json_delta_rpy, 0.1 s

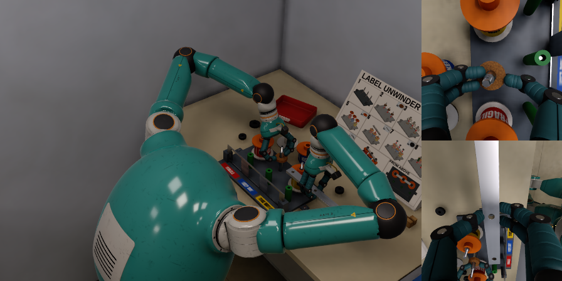R 387 -133 1002, 1 0 -100, -100 -5 -1, 17, tips 0 -18 144, 12 16 146, -12 16 145. L 453 113 921, 9 -39 -92, -99 1 -10, 28, tips 0 25 130, 12 -16 129, -12 -24 131. Base. Camera -437 -959 2104, 39 68 -63, 86 -51 -2

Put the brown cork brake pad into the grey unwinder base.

{"right": {"grip": 0.02}, "left": {"position": {"x": -0.4, "y": 0.2, "z": -11.1}, "grip": 0.10}}
